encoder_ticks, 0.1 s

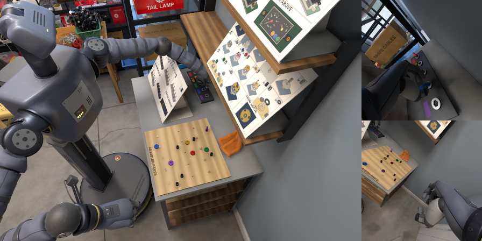R joints 37 77 -19 123 92 -73 -1, 441 -300 352, 0 0 -100, 76 64 0, 11, tips 17 28 107, 17 66 108, 6 43 74, -10 40 66, -21 39 60. L joints 67 52 -98 51 63 -87 132, 483 602 61, -6 4 -100, 56 -82 -7, 26, tips 15 -26 124, 24 -67 125, 6 -67 125, -10 -40 66, -22 -39 60. Torso joints 789. Base. Camera 662 -400 1082, -19 55 -81, 95 31 -1
2464,2929,1829,3443,3094,1213,2033,11,17,28,107,17,66,108,6,43,74,-10,40,66,-21,39,60,2810,2638,928,2623,2770,1058,3546,26,15,-26,124,24,-67,125,6,-67,125,-10,-40,66,-22,-39,60,789,0,0,2048

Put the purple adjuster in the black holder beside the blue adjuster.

2461,2931,1830,3444,3094,1216,2033,12,17,28,107,17,66,108,6,43,73,-10,40,66,-21,39,59,2837,2695,918,2734,2747,1042,3561,26,15,-26,124,24,-68,125,6,-67,125,-10,-40,66,-22,-40,59,790,0,0,2048
